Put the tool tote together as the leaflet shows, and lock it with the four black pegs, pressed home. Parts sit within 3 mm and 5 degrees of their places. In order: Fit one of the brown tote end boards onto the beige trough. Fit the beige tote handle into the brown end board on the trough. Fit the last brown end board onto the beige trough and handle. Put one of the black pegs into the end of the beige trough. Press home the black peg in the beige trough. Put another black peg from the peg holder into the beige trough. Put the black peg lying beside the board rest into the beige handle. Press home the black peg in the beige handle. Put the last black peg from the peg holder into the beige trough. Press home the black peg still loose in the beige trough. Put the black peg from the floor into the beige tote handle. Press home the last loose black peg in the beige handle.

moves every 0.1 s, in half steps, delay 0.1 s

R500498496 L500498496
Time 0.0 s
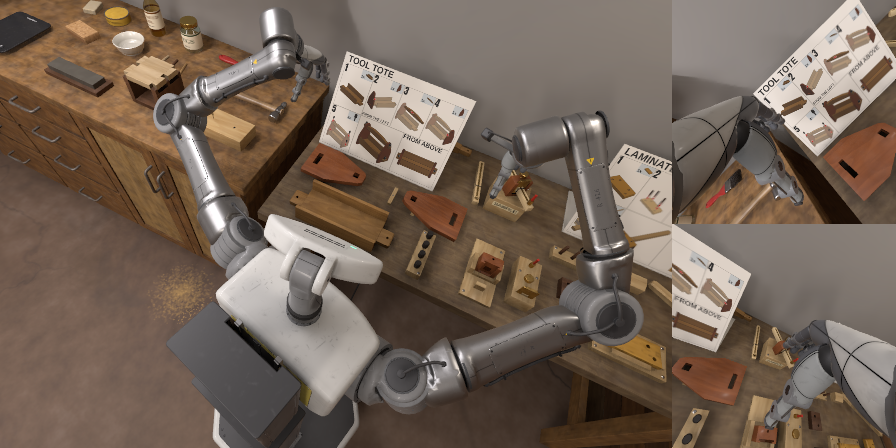C556 R617665396500600500564500576104t509490633i525612635m507613635r489613631e637656309 L501674474500600500436500423104t509510633i525388635m507387635r489387631e416679442

R500496496 L500494496
R500486498e500490502 L500484498e504490502
R500474498e500476502 L500472498e504476502
R500462496e500466502 L498462496e504466504
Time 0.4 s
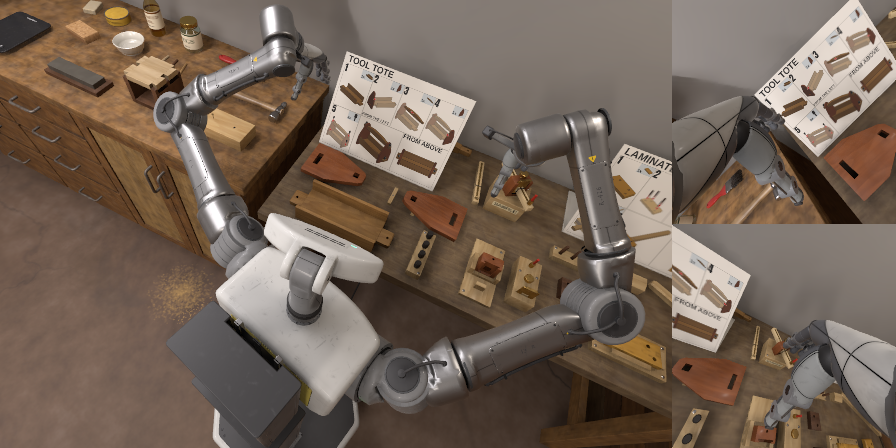C556 R617664396500600500565500576104t509490633i525612635m507613635r489613631e637655309 L501673474500600500436500423104t509510633i525388635m507387635r489387631e416678442

R500452494e500460504 L500452494e508462504
R500450496e498458504 L500448496e510458506
R500456498e498460504 L500454498e506462504
R500458498e500462502 L500460498e504464504
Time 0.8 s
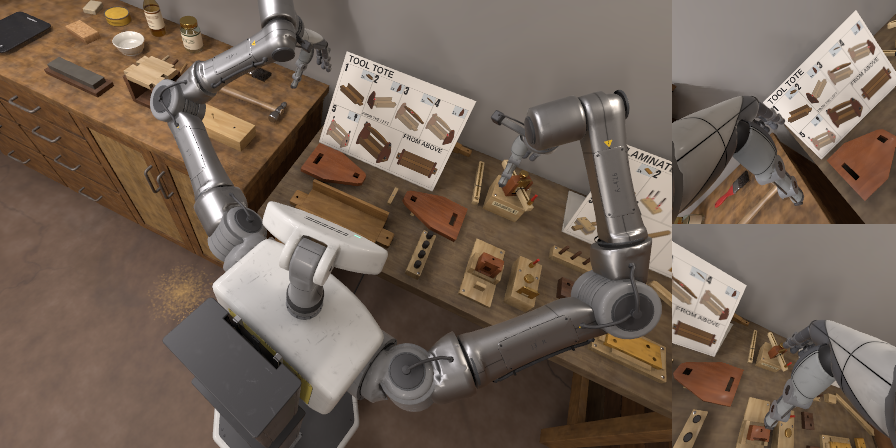C556 R617653395500600500565500576104t509490633i525612635m507613635r489613631e637646309 L500662474500600500436500423104t509510633i525388635m507387635r489387631e417669442

R500456496e500460502 L500456496e506462504
R500458496e500462502 L500458496e504460502
R500464496e502466502 L500462496e502464502
R500460496e502462502 L500458496e504462504
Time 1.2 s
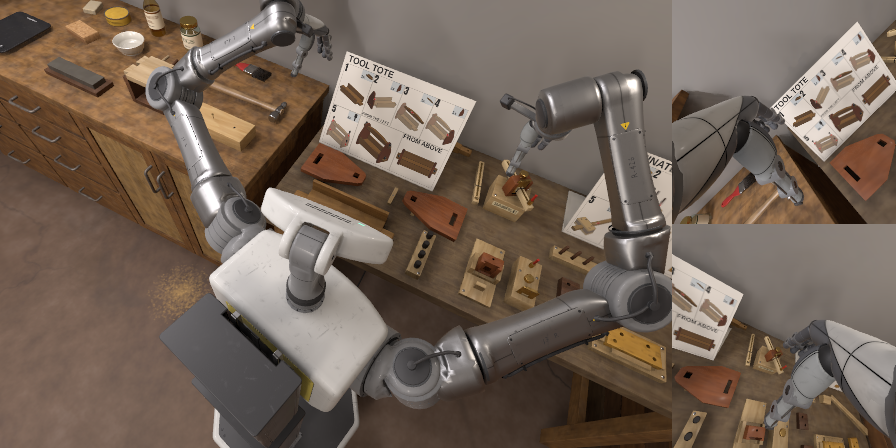C556 R617644395500600500565500576104t509490633i525612635m507613635r489613631e636637309 L500653474500600500436500423104t509510633i525388635m507387635r489387631e417660442

R500454496e500458502 L500454496e506458504
R500456496e500460502 L500456496e504460502
R500458496e500462504 L500458496e504462502
R500456496e500462504 L500456496e506462504
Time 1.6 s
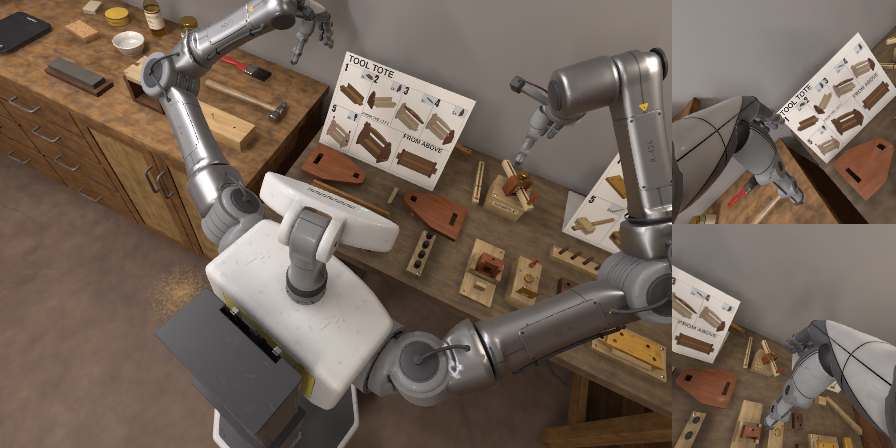C556 R617635395500600500565500576104t509490633i525612635m507613635r489613631e637627309 L500644474500600500436500423104t509510633i525388635m507387635r489387631e417651442

R500460498e500462502 L500458496e504462504
R500462498e502464502 L500462496e504464502
R500468496e504466500 L500468498e500464500
R500480496e504478500 L500478498e498474500
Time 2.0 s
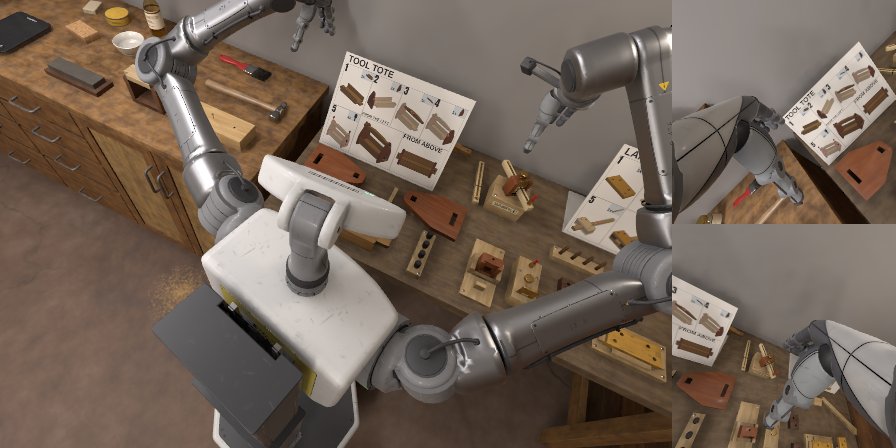C556 R617627396500600500564500576104t509490633i525612635m507613635r489613631e637619310 L500636474500600500436500423104t509510633i525388635m507387635r489387631e417642442

R500490496 L500488496
hold
hold
R500498496
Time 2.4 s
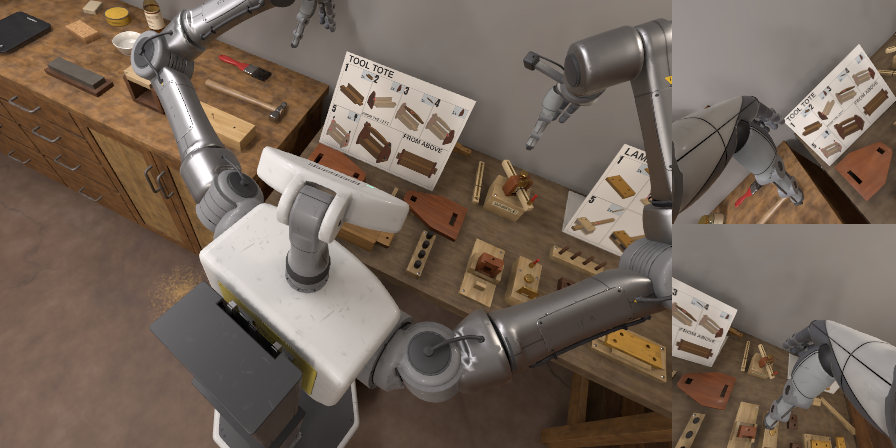C556 R617625396500600500564500576104t509490633i525612635m507613635r489613631e637615309 L501634474500600500436500423104t509510633i525388635m507387635r489387631e416639442

hold
B499500501
B491501507
B477502518
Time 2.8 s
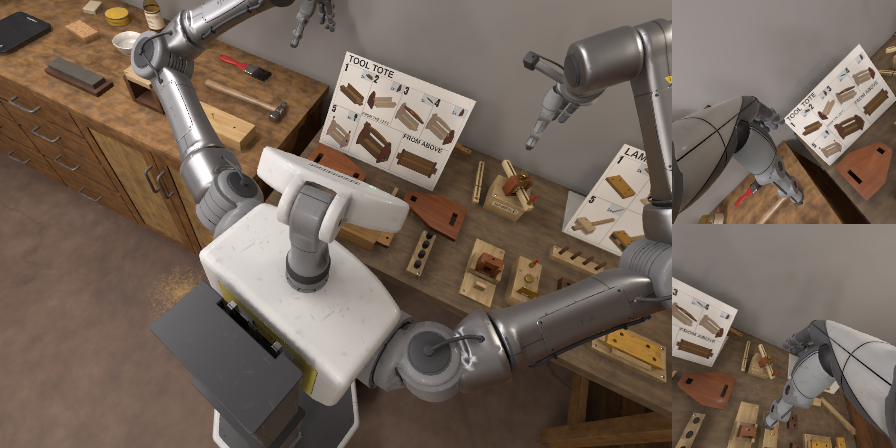C556 R617625396500600500564500576104t509490633i525612635m507613635r489613631e637615309 L500634474500600500436500423104t509510633i525388635m507387635r489387631e416639441

B463502530
B452502539
B446502544
B444502545
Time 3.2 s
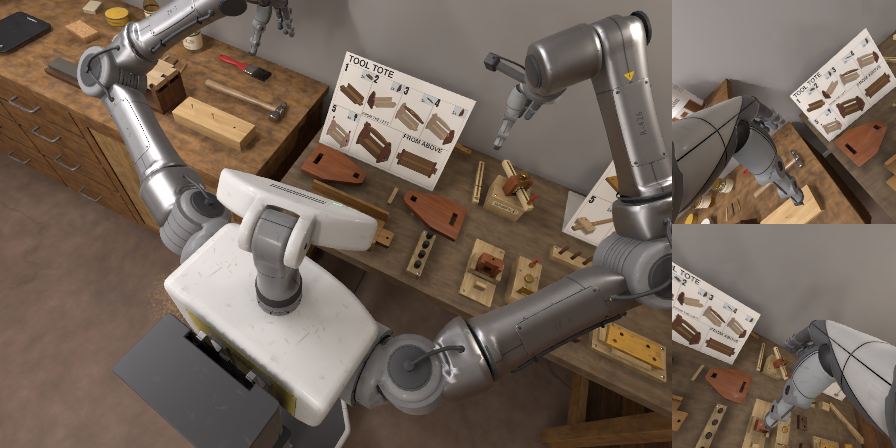C556 R594624394500600500556500583104t509490633i525612635m507613635r489613631e626615310 L471633461500600500444500417104t509510633i525388635m507387635r489387631e394638423

B446502543
B453502538
B464502530
B478502518
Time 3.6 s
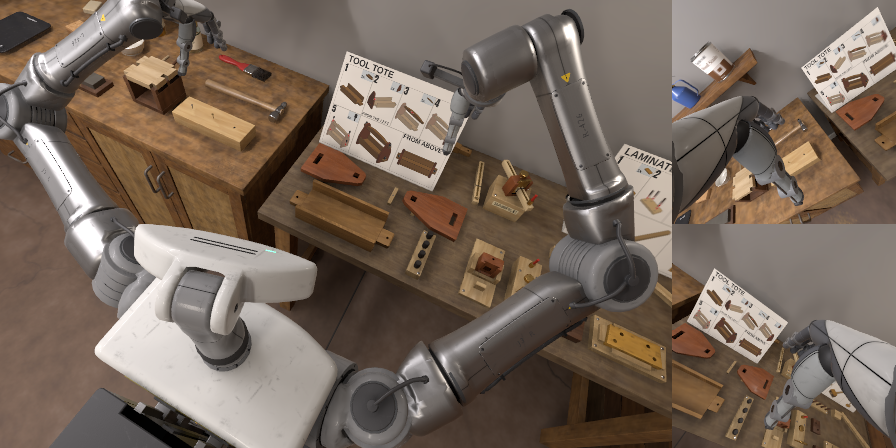C556 R568624389500600500546500589104t509490633i525612635m507613635r489613631e609616310 L437633440500600500454500411104t509510633i525388635m507387635r489387631e365639393

hold
hold
hold
hold
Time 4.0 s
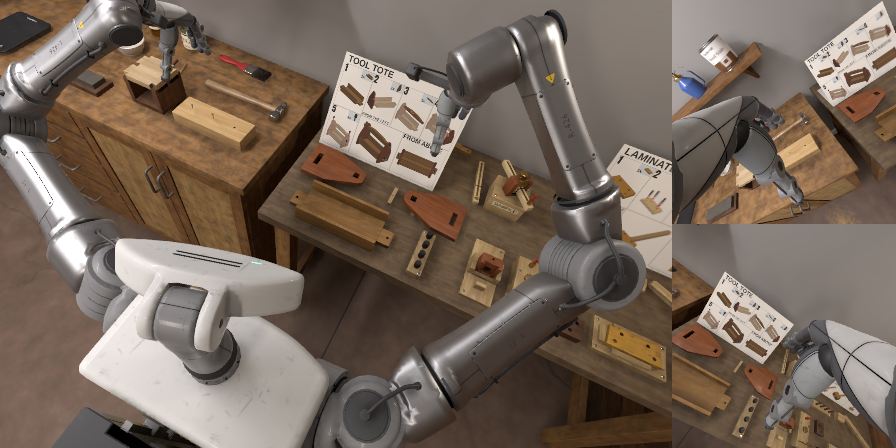C556 R564625389500600500544500590104t509490633i525612635m507613635r489613631e604616310 L432634437500600500456500410104t509510633i525388635m507387635r489387631e358639385

hold
hold
hold
hold
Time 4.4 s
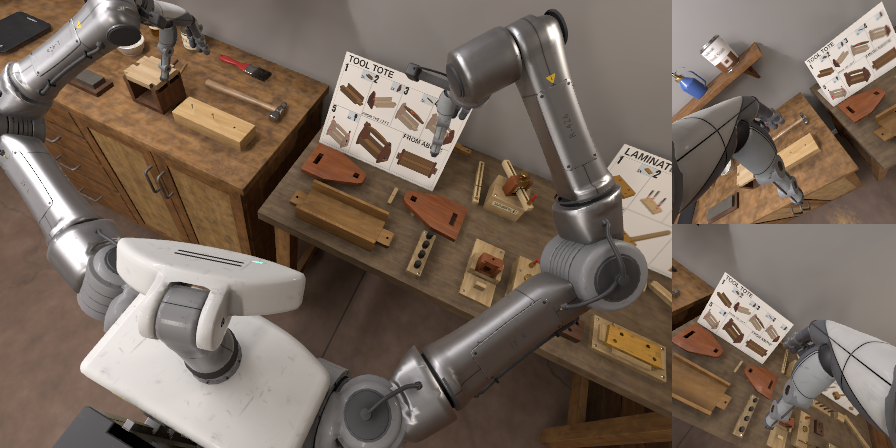C556 R563624388500600500544500590104t509490633i525612635m507613635r489613631e605615310 L431633436500600500456500410104t509510633i525388635m507387635r489387631e358639384

L504500500
hold
Li500499500
Lt499505498i500493497m500496498r500499500
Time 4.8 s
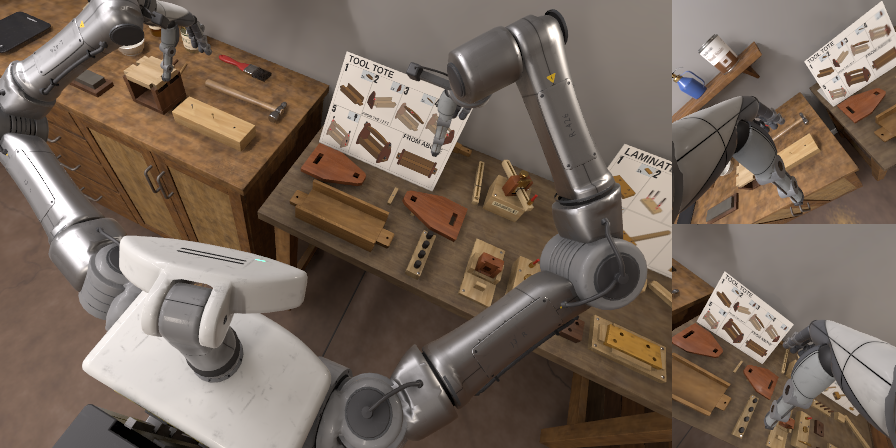C556 R564625389500600500544500590104t509490633i525612635m507613635r489613631e605615310 L432634437500600500456500410104t509510633i525388635m507387635r489387631e358639384

Lt498515493i500482490m500489494r500492496
Lt497522488i500475483m500482488r500481488
Lt498522485i500476480m500476481r500475481
Lt499514489m500484486
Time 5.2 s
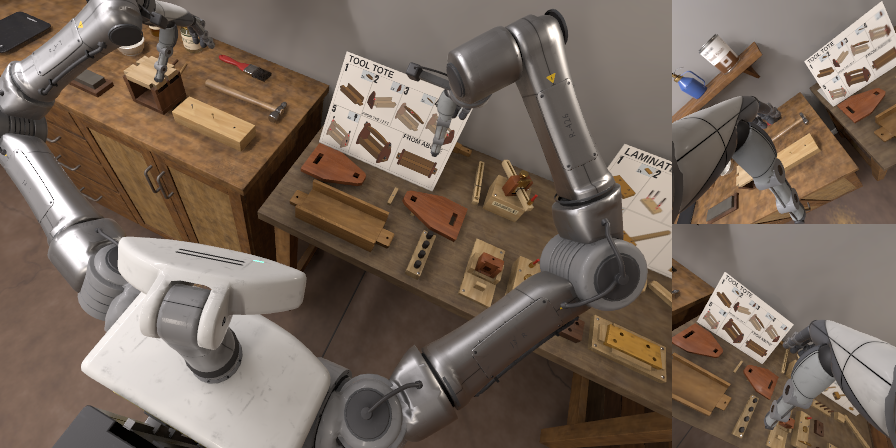C556 R564624389500600500544500590104t509490633i525612635m507613635r489613631e605615310 L432634437500600500456500410104t507525627i525371627m507376629r489377626e358639384

Li500493491m500491491r500493492
Lt500503497i500498497m500496496r500495495
hold
Ri500501500 Lr500497497
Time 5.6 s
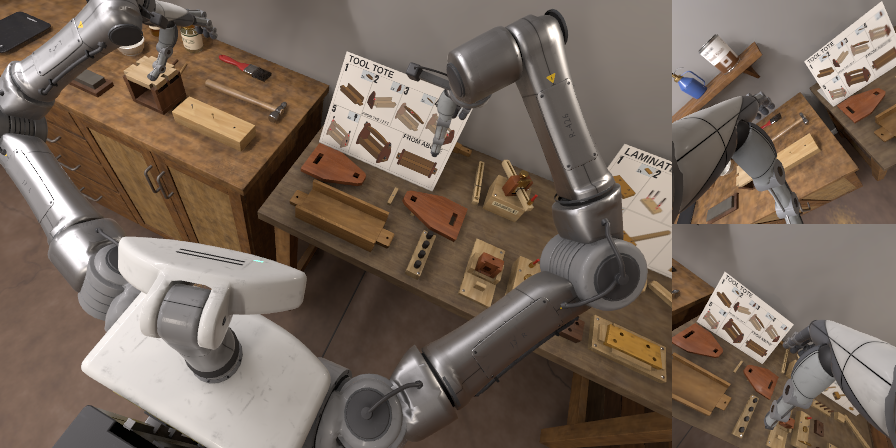C556 R564625389500600500544500590104t509490633i525612635m507613635r489613631e605615310 L432634437500600500456500410104t506539615i525358612m507358613r488358610e358639384

Rt499495498i500508497m500503498r500501499
Rt498485493i500518490m500511493r500508496
Rt497478488i500524483m500519488r500519488
Rt498478485i500521482m500524481r500526481
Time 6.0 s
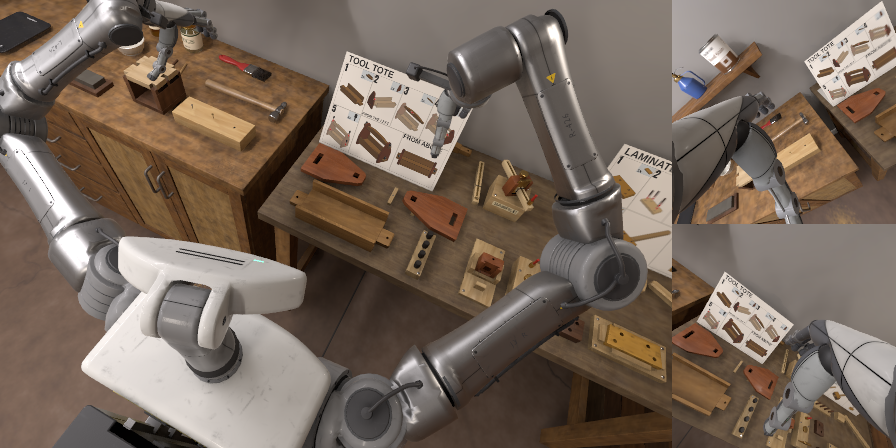C556 R564625389500600500544500590104t507480629i525625630m507620631r489619628e605615310 L432634437500600500456500410104t506539615i525358612m507358613r488357608e358639384

Rt499486489m500516486r500517485
Ri500507491m500509491r500507493
Rt500497497i500503496m500504496r500505495
Rm500503498
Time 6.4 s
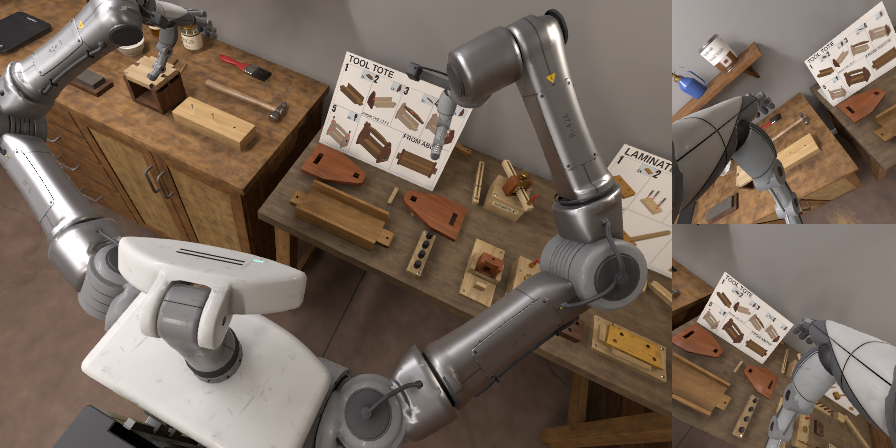C556 R564625389500600500544500590104t506462616i525642613m507641614r488639612e605615310 L432634437500600500456500410104t506539615i525358612m507358613r488357608e358639384

hold
R496502498502500504500
R484506502504500512500
R470512507504500522500e502512506
